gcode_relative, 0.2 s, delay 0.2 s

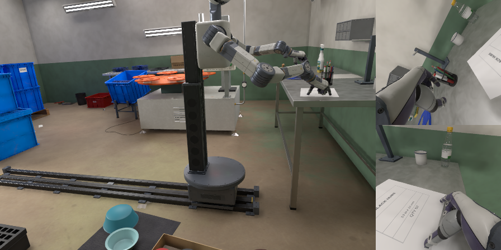R 666 10 818, 8 51 -85, 99 -16 -1, 72, tips 15 -12 123, 15 105 124, 6 44 74, -10 40 67, -21 39 60. L 615 355 956, 33 38 -86, -94 7 -33, 18, tips 15 -23 125, 15 -70 125, 6 -43 74, -10 -40 66, -21 -39 60. Base. Camera 302 -1618 1146, -27 91 -30, 96 26 -7

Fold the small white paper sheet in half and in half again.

T1 G91 G1 X-7.6 Y0.2 Z-1.4 A0.0 B0.1 C0.9 S71.9
T2 G91 G1 X-42.2 Y0.5 Z-21.7 A-5.9 B-3.9 C-1.6 S18.3
